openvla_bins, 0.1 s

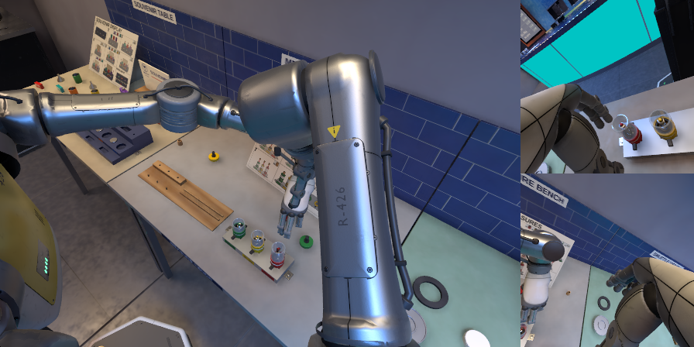R 105 20 528, -1 70 72, 87 -35 35, 104, tips 9 -10 133, 25 112 135, 7 113 135, -11 113 131. L 80 136 872, -1 69 72, 30 -68 66, 59, tips 12 -13 134, 26 -89 135, 7 -89 135, -11 -43 71. Base. Camera 892, 1 -70 -72

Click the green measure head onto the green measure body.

128 128 128 128 128 128 255 128 128 128 128 128 128 128 128 128 128 128 128 131 128 129 128 119 118 146 128 128 128 128 128 128 128 128 128 128 128 128 128 128 128
